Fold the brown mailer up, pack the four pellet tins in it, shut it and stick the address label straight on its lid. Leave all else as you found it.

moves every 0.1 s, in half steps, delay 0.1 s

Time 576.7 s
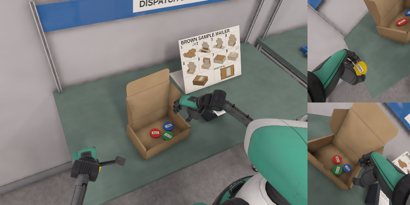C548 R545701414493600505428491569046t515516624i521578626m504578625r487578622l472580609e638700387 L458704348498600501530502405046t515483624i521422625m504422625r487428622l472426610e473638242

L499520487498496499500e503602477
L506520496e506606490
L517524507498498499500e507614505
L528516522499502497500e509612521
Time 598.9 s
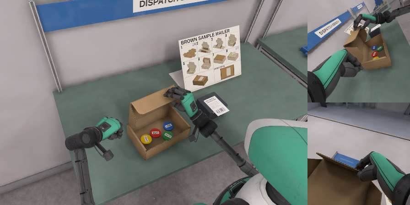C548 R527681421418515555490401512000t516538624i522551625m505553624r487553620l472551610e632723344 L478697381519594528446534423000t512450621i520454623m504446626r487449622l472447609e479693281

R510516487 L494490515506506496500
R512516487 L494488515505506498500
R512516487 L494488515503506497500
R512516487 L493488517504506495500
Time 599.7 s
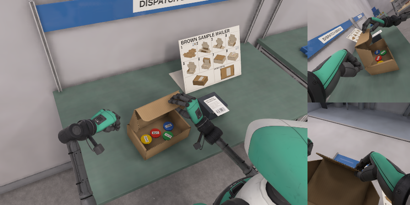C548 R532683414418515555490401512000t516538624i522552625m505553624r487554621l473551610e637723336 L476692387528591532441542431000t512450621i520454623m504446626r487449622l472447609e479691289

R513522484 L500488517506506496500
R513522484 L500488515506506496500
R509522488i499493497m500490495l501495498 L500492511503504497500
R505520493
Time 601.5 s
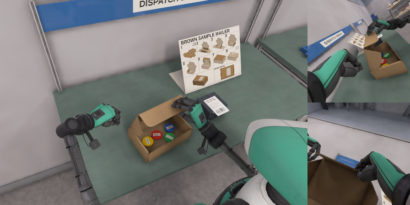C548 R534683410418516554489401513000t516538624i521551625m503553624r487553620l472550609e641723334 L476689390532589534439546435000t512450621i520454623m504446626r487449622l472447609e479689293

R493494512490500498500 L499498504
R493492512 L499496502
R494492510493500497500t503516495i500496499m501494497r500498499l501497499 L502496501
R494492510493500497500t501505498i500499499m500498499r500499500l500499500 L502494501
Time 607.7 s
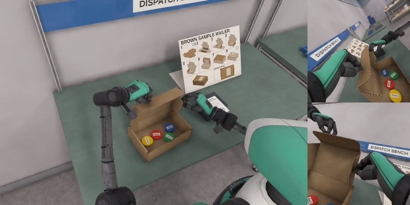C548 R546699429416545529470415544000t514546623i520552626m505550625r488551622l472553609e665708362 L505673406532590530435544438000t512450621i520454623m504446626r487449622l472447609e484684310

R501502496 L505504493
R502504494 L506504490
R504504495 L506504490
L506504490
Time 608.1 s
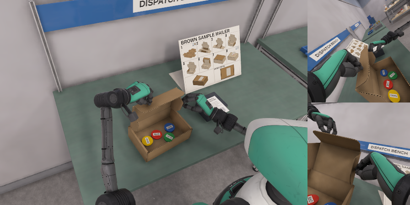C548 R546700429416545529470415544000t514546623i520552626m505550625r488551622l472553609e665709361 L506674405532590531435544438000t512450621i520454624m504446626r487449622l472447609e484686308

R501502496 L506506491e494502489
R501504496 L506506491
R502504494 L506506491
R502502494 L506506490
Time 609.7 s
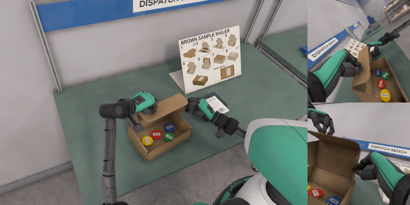C548 R548703426416545529470415544000t514546623i520552626m505550625r488551622l472553609e667709357 L511679397532590530435544438000t512450621i520454624m504446626r487449622l472447609e483691300

R501504496 L506508491
R501506496 L506508491
R501506496 L506508491
R501506496 L505510493
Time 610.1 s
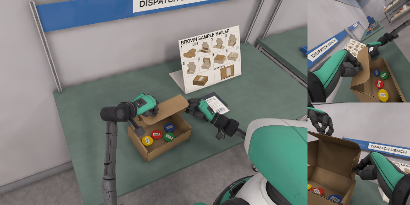C548 R548705425416545529470415544000t514546623i520552626m505550625r488551622l472553609e667710356 L512680396532590531435544438000t512450621i520454624m504446626r487449622l472447609e483692298

R501506496 L505510493
R503506497 L505510493497500501500
R503506499 L506510491
R501504498 L506512491
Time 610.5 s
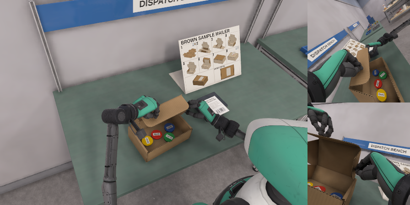C548 R549706424416545530470415544000t514546623i520552626m505550625r488551622l472553609e667710355 L513681394531590530435543438000t512450621i520454624m504446626r487448622l472447609e483693297

R501506496 L506514491
R501506496 L506514491
R499498502 L496500505498500499500
hold
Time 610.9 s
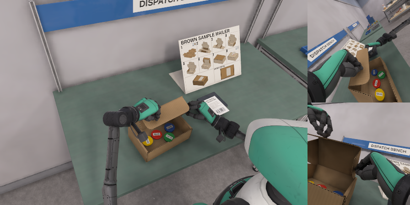C548 R549707424416545530470415544000t514546623i520552626m505550625r488551622l472553609e667710354 L514682393531590531435543438000t512450621i520454624m504446626r487448622l472447609e483694296

L497498507
hold
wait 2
R497498501 L500506500
R497496501 L501510498499500497500
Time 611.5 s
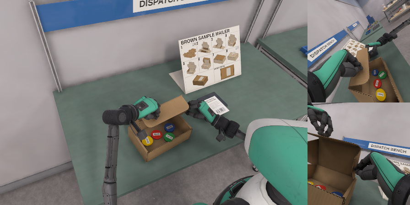C548 R549706424416545529470415544000t514546623i520552626m505550625r488551622l472553609e667710355 L514681394531590531435543438000t512450621i520454624m504446626r487449622l472447609e483693296

R497494501 L501514498
R497492503501500498500 L503518499
L503520497
R497500501 L503518497
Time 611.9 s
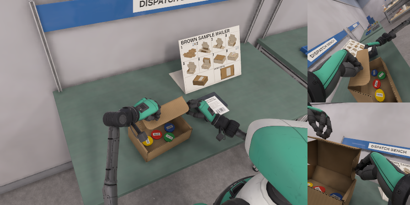C548 R549705424416545530470415544000t514546623i520552626m505550625r488551622l472553609e667709356 L514683393531590531435544438000t512450621i520454624m504446626r487449622l472447609e484695295

R500504500 L504518495496500499500
R501506498 L505516493
R501508498 L505516493
R501508498 L505516493
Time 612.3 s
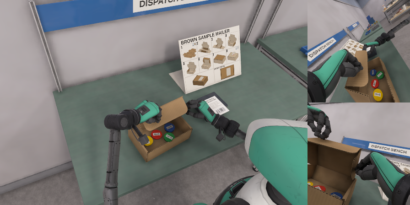C548 R549706424416545530470415544000t514546623i520552626m505550625r488551622l472553609e667710355 L516684391532590531435544438000t512450621i520454624m504446626r487449622l472447609e484696293

R501508498 L505514493
R501508498 L503514493
R501508498 L502514494
R501508498 L504512495
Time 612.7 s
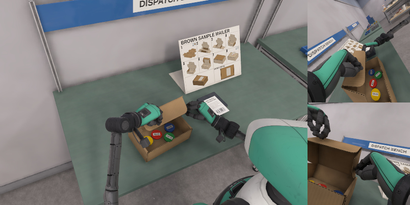C548 R549707424416545530470415544000t514546623i520552626m505550625r488551622l472553609e667710354 L516687390532590531435544438000t512450621i520454624m504446626r487449622l472447609e484697291

R501506498 L505512493
R501506498 L505512493
R501506498 L505512493
R501508498 L504510495
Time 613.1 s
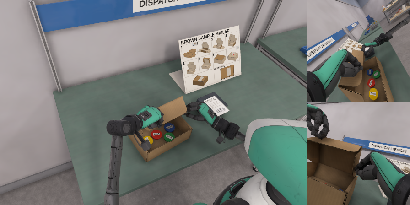C548 R550709423416545530470415544000t514546623i520552626m505550625r488551622l472553609e667710353 L518688388532590530435544438000t512450621i520454624m504446626r487449622l472447609e485698289

R501508498 L504510495
R503508499 L504510495
hold
R500502500 L501504498
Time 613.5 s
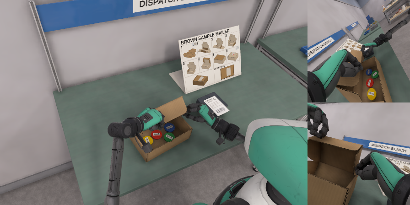C548 R550710423416545530470415544000t514546623i520552626m505550625r488551622l472553609e668710352 L518690387532590530435544438000t512450621i520454624m504446626r487449622l472447609e485699288

hold
hold
hold
R497494503 L497496501
R495486507 L497490501
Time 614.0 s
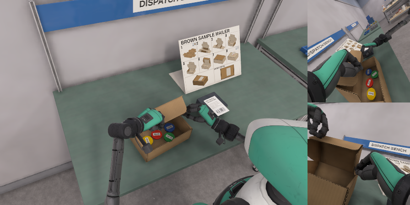C548 R550710423416545530470415544000t514546623i520552626m505550625r488551622l472553609e667710353 L518689387532590530435544437000t512450621i520454624m504446626r487449622l472447609e485699288

R494482509 L497486503
R494482509 L499486504
R494484509 L499486502
R494482509 L497486501
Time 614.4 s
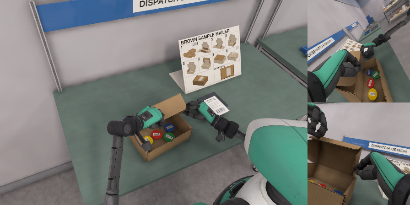C548 R549707425416545530470415544000t514546623i520552626m505550625r488551622l472553609e667710355 L518686387532590530435544437000t512450621i520454624m504446626r487449622l472447609e484698289

R494482509 L497484501
R493484508 L497484501
R493484506 L497486501
R493484506 L496484500
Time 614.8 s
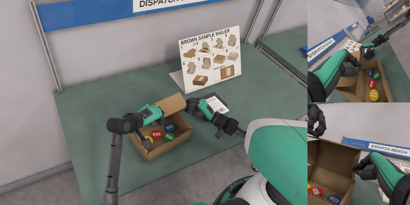C548 R548703426416545530470415544000t514546623i520552626m505550625r488551622l472553609e666709358 L518683388532590530435544437000t512450621i520454624m504446626r487449622l472447609e484696291

R495486507 L488480497501502498500t506488494i500506497m500507496r500499499l500499500
R495490507 L478474496504504495500t504500500i500498500m500503498r500498499l500497500
R495492507 L473470493504506495500t503513503i501489502m500497499r500494500l501495500
R496492505 L473470493504504495500t503511503i500492502m501499500r500497500l500497500
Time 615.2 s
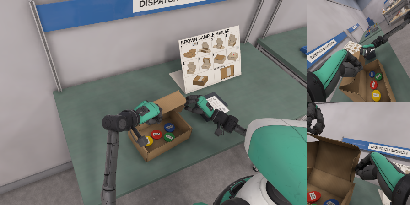C548 R547701428416545530470415544000t514546623i520552626m505550625r488551622l472553609e666709360 L514678387535589531435546440000t511451622i521453623m504445626r487446621l472445609e482694292

R496492505 L474470494504504495500t504514503i500488502m500496500r500495500l500494500
R496494505 L473474493505506493500t504511503i500491502m500499500r501498500l500497500
R497496503 L466480499504508489500t504516503i500486502m500494499r501493500l500493500
L457488504503508486500t502505501i500496501m500499500r500498500l500498500
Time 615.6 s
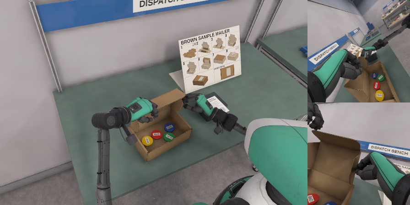C548 R546700429416545530470415544000t514546623i520552626m505550625r488551622l472553609e665708362 L508673386541586532435552444006t515463624i521442625m504442625r488441622l472439609e482693293

L453494509502510484500t500508500i500493500m500494500r500494500l500494500
L453494509505510483500t500503500i500498500m500498500r500498500l500498500
L453496509505510483500t500508500i500493500m500492500r500493500l500493500
L455498510503510482500t500502500i500498500m500498500r500498500l500498500
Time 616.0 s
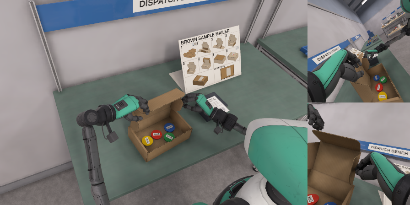C548 R546700429416545530470415544000t514546623i520552626m505550625r488551622l472553609e665708362 L499671388553579531438561450018t515470624i521437625m504437625r488436622l472434610e482691298

L457508517503506477500t500506500i500493500m500493500r500494500l500493500
L460520525505500472500t500502500i500498500m500498500r500498500l500498500
L461528527504496469500t500507500i500493500m500493500r500493500l500493500
L465530527503496471500t500511500i500489500m500490500r500489500l500489500
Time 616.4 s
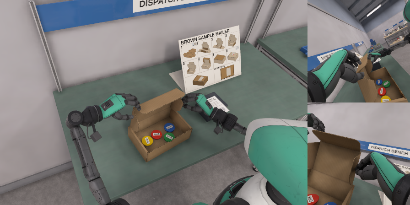C548 R546700429416545530470415544000t514546623i520552626m505550625r488551622l472553609e665708362 L491674393568566532451573453029t515475624i521431625m504431625r488431622l472429610e484690303

L482526523504496478500t500513500i500487500m500487500r500488500l501489500
L501520520503496486500t500510500r500491500l501492499
L511516515501498492500l500496499
L514516514501498496500r500498500
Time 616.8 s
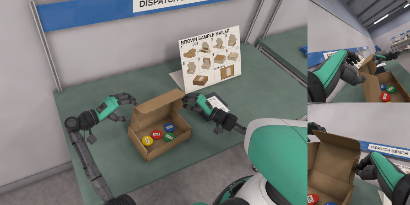C548 R546700429416545530470415544000t514546623i520552626m505550625r488551622l472553609e665708362 L490678397575557534461579453054t515487624i521419625m504418625r488419622l473417609e487692306

L509510510501498498500
L503504503
hold
hold
L507502503
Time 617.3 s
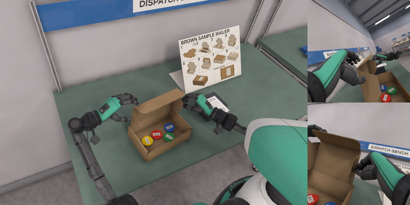C548 R546700429416545530470415544000t514546623i520552626m505550625r488551622l472553609e665708362 L491680398575556535462580453055t515488624i521419625m504418625r487418622l472416609e488693306

L512506507
L516508509
L515506510
L516506509
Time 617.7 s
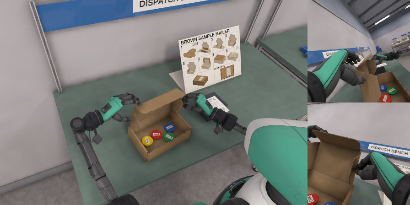C548 R546700429416545530470415544000t514546623i520552626m505550625r488551622l472553609e665708362 L493681400575556535462580453055t515488624i521419625m504418625r487418622l472416609e489694307

L514506508
L509504506
hold
L502500501
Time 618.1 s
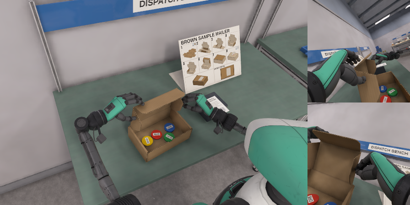C548 R546700429416545530470415544000t514546623i520552626m505550625r488551622l472553609e665708362 L495682401575556535462580453055t515488624i521419625m504418625r487418622l472416609e490694307

hold
hold
hold
R501500498 L503502497504500501500
L506504491506500502500
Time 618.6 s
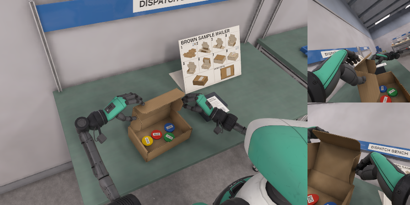C548 R546700429416545530470415544000t514546623i520552626m505550625r488551622l472553609e665708362 L496682401575556535462580453055t515488624i521419625m504418625r487418622l472416609e490695307

R501502496 L506506490507500505500
R503502497 L506506490507500505500
R503504497 L506506490507500505500
R501504496 L506506491507500503500
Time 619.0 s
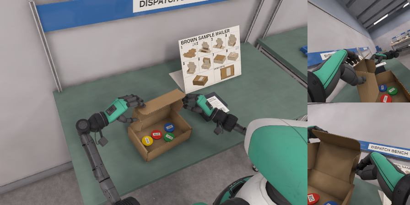C548 R546700428416545530470415544000t514546623i520552626m505550625r488551622l472553609e666708361 L497683399573557538459581457055t515488624i521418625m504418625r487418622l472416609e491697304

R501504496 L507506492507500505500
R501502496 L507506492507502505500
R501502496 L508508490507502505500
R501504496 L508508490507500505500
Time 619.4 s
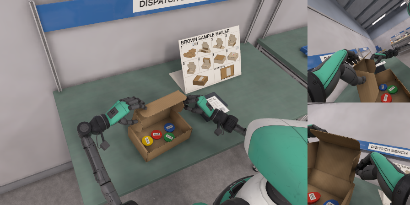C548 R547701427416545530470415544000t514546623i520552626m505550625r488551622l472553609e666709360 L498684398571557541457582462056t515488624i521417625m504418625r487418622l472416609e492699303

R501504496 L507508492507500505500
R503504497 L506506491507500505500
R503504497 L506508491507500505500i501502500
R501506496 L506508491507500505500t501500500
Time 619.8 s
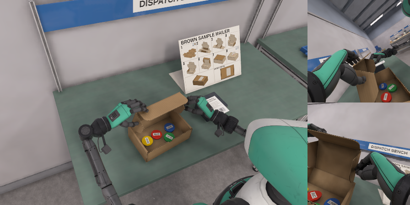C548 R547702427416545530470415544000t514546623i520552626m505550625r488551622l472553609e666709359 L499686396569557544454582466056t515488624i521417625m504418625r487418622l472416609e493701300

R501506496 L506508491507500505500
R501506496 L507508492507500505500
R503504497 L507508492509500506500i500503501
R503504497 L506508491509500506500i499503501m500501500
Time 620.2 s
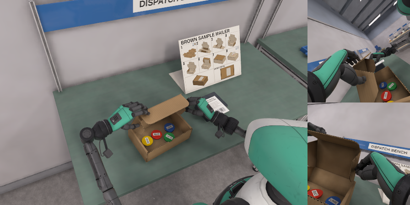C548 R548703426416545530470415544000t514546623i520552626m505550625r488551622l472553609e667709358 L500687394567557547451582470056t515488624i522417625m504417625r487418622l472416609e494703298

R501504496 L506508491507500505500
R501506496 L507508492505500504500
R501506496 L507508492505500504500t499500500m501502500e499504487
R501506496 L507508492507500505500i500503499
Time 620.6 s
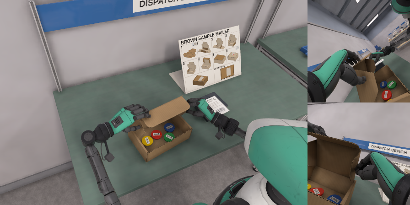C548 R548704425416545530470415544000t514546623i520552626m505550625r488551622l472553609e667709357 L502689392565557550448582474056t515489624i521418626m504418625r487418622l472416609e494705296

R501506496 L506508491507500505500
R503506497 L507510492505500504500
R503506499 L506510491505502504500
R501506498 L505510493505502504500i500502500
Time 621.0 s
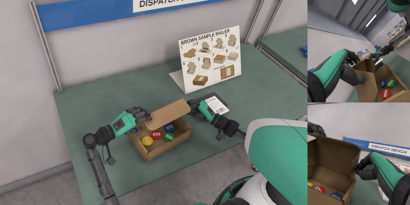C548 R549706424416545530470415544000t514546623i520552626m505550625r488551622l472553609e667710355 L503690391564557553446581478055t515489624i521419625m505418625r487418622l472416609e495706294

R501506496 L507510494505500504500
R501506496 L507510492505500504500t501499500m499502500
R501504498 L507508492505500504500
Li500501500
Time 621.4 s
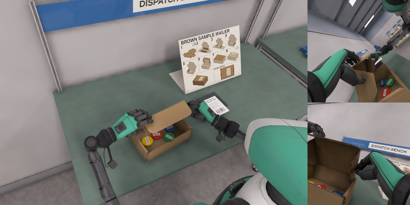C548 R549707424416545530470415544000t514546623i520552626m505550625r488551622l472553609e667710355 L504692389562556555444580481055t515488624i521419625m504418625r487418622l472416609e496708292

R500502500
hold
hold
L502504501
R501500498 L503506497501500503500
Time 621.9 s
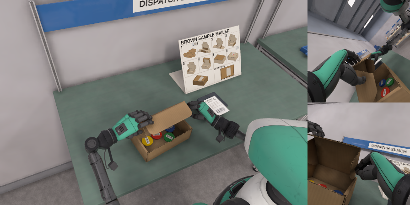C548 R549707424416545530470415544000t514546623i520552626m505550625r488551622l472553609e667710354 L504692389562556555443580482055t515488624i521419625m504418625r487418622l472416609e496708291

R501502496 L504510495503500503500
R501502496 L505510493505500504500
R501502496 L507510494505500504500i501500500
R503502497 L505510493505500504500m501502499
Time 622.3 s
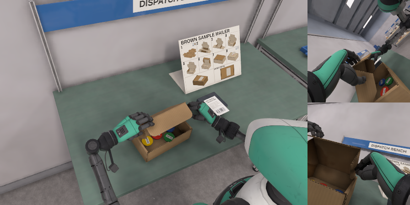C548 R550708423416545530470415544000t514546623i520552626m505550625r488551622l472553609e668710354 L505693387560556557441579485055t515488624i521419625m504418625r487418622l472416609e497709290

R503502497 L506512491505500504500
R503502497 L506512491505500504500
R501504496 L505510493503500503500
R501504496 L505510493505500504500i499501500m500502500
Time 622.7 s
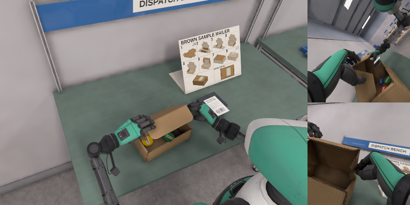C548 R550708422416545530470415544000t514546623i520552626m505550625r488551622l472553609e668710353 L506695386559555559439578487056t515488624i522418625m504417625r487418622l472416609e499710288

R501502496 L505510493505500504500
R504500495 L505510493505502504500m500503500
R504500495 L505510493505502504500
R502500494 L505510493507500505500
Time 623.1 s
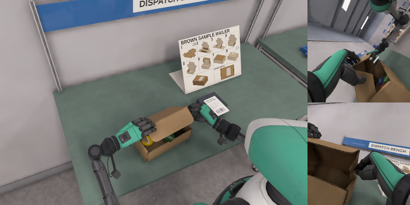C548 R551709421416545530470415544000t514546623i520552626m505550625r488551622l472553609e669710352 L507697384558554561437577491055t515488624i521418625m504417625r487418622l472416609e500711286

R502500494 L504512495507500505500m500503500
R502500494 L504512495507500505500
R502500494 L505512493505500504500m500503501
R504500495 L504512495505500504500
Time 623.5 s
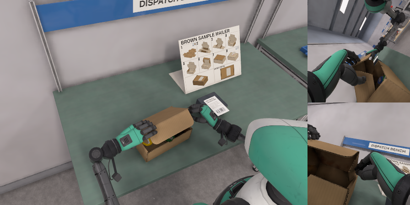C548 R552709420416545530470415544000t514546623i520552626m505550625r488551622l472553609e669710351 L508699383556553564434575495055t515488624i521418625m504417625r487418622l472416609e501712284

R504500495 L504512495505500504500m500504500
R504500495 L504512495507500505500i500499500
R504502495 L505512498507500505500
R504502495 L503510497505500504500
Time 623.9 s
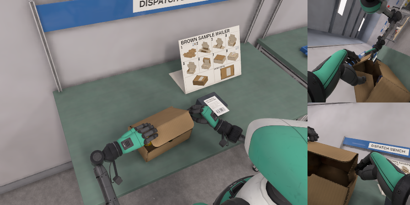C548 R553709419416545530470415544000t514546623i520552626m505550625r488551622l472553609e670709349 L509702382554552566432573498055t515488624i521418625m504418626r487418622l472416609e502713283

R504500495 L503510497504500501500
R501500498
hold
L499500502499500502500
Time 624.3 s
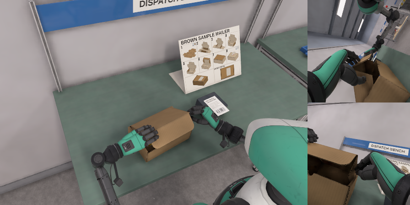C548 R553709419416545530470415544000t514546623i520552626m505550625r488551622l472553609e671709349 L509703381554551567431573500055t515488624i521418625m504418625r487418622l472416609e503714282

hold
Lt499500500
hold
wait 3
R504494500502500501500 L497500503491498496500
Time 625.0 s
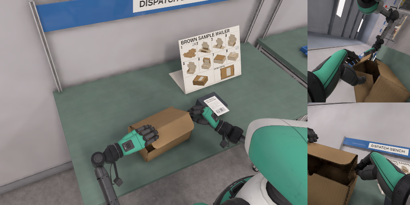C548 R553709419416545530470415544000t514546623i520552626m505550625r488551622l472553609e671709349 L509703381553551567431572500055t515488624i521418625m504418625r487418622l472416609e503714282

R512490498504500501500 L496498505483498493500
R516488498503500503500 L493496506480498492500t501500500
R518488499 L494496504478498489500
R518488499502500501500 L494496504478498491500m500503499
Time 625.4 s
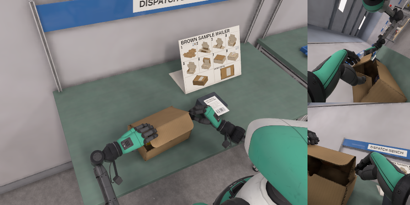C548 R556707418415543530471414542000t514546623i520552626m505550625r488551622l472553609e673708347 L508702382556556561435576489056t515488624i521418625m504418626r487418622l472416609e501713283

R519486497504500501500 L494496504478498491500
R517484490505500504500 L494496504478498491500
R515480484507500505500 L494496504478498491500
R514478482507498505500 L495496502480498492500
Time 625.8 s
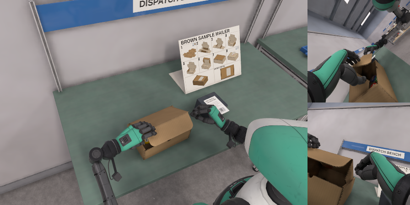C548 R559703416414541532473412539000t514546623i520552626m505550625r488551622l472553609e676707344 L507701382559562552440577477056t515488624i521418625m504418625r487418622l472416609e499711284

R514474482507498505500 L495498502480498492500
R515476480504498506500 L495500502478500491500
R511478478506498507500t503515493i500488495m500496498 L493500501478500491500
R501484470507500505500t503516493i499487495 L492500503480500492500
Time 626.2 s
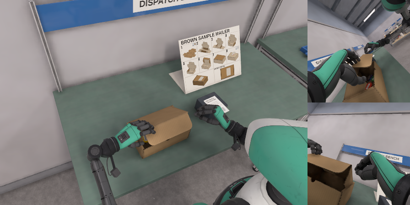C548 R562698412412536532476410535000t514546623i521552626m505550625r488551622l472553609e678705341 L506701382563565542445576465056t515488624i521418625m504418625r487417622l472416609e496709285

R491490462505500504500t503517493 L491502505481500493500
R487492456505500504500t502511495i498491496m500498498r500502500l500501500 L493502506482500491500m499503500
R487494456505500504500t502501499i500496498m500501499r500503500l500502500 L493502506482500491500
R489494457505500504500t501492501i501506500m500506500r500506500l500505500 L493502508481500493500
